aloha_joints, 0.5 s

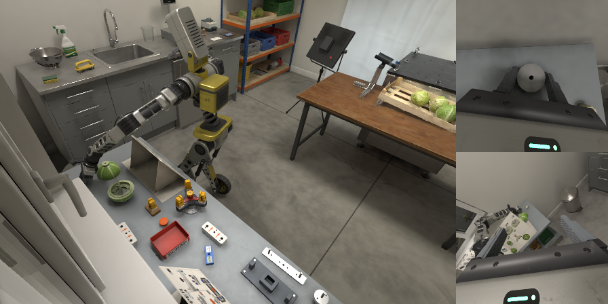R joints 80 36 -21 140 -84 88 67, 284 -50 484, 38 78 -50, 67 -60 -43, 110. L joints 34 86 -76 73 -128 29 80, 339 705 19, 30 49 -82, 85 -53 0, 55. Torso joints 393. Base. Camera -758 1135 1041, 35 -68 -65, -87 -49 4
[0.587, 1.509, -1.334, 1.278, -2.228, 0.510, 1.391, 0.50, 1.395, 0.636, -0.372, 2.436, -1.459, 1.543, 1.170, 1.00, 0.393, 0.000, 0.000, 0.000]

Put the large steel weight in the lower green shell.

[0.609, 1.629, -1.300, 1.452, -2.234, 0.676, 1.531, 0.41, 1.395, 0.636, -0.372, 2.436, -1.459, 1.543, 1.170, 1.00, 0.393, 0.000, 0.000, 0.000]
